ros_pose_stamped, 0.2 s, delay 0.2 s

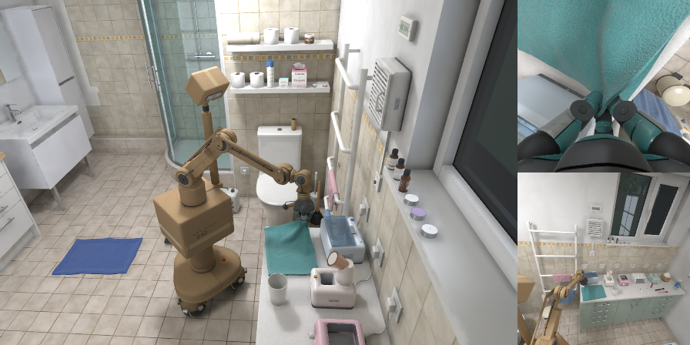R 696 233 88, 25 -18 -95, -61 73 -30, 1, tips 0 -12 120, 9 5 119, -9 5 120. Camera 1516 -714 1164, -65 54 -54, 65 76 -4
pose: {position: {x: 0.6958, y: 0.2331, z: 0.0884}, orientation: {x: -0.342, y: 0.927, z: -0.131, w: 0.084}}
gripper: {position: 0.0007}
thumb: {thumb_x: 0.0000, thumb_y: -0.0117, thumb_z: 0.1203}
index: {index_x: 0.0088, index_y: 0.0051, index_z: 0.1195}
middle: {middle_x: -0.0091, middle_y: 0.0052, middle_z: 0.1195}

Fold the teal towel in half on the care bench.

pose: {position: {x: 0.6993, y: 0.2474, z: 0.0501}, orientation: {x: -0.387, y: 0.908, z: -0.140, w: 0.072}}
gripper: {position: 0.0126}
thumb: {thumb_x: 0.0000, thumb_y: 0.0130, thumb_z: 0.0999}
index: {index_x: -0.0147, index_y: -0.0091, index_z: 0.0944}
middle: {middle_x: 0.0151, middle_y: -0.0083, middle_z: 0.0940}
